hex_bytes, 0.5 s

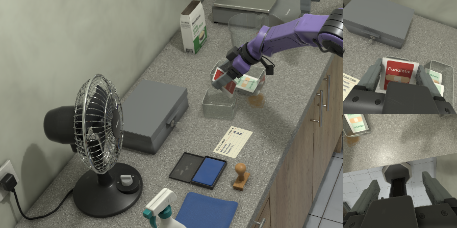R 307 971 1613, 0 100 0, 46 0 89, 94. L -3 1085 1448, -70 68 22, 30 0 95, 72. Camera 1229, -9 64 76, 99 15 0

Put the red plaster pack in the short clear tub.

8008008008008008000007D57F08568078197F0448
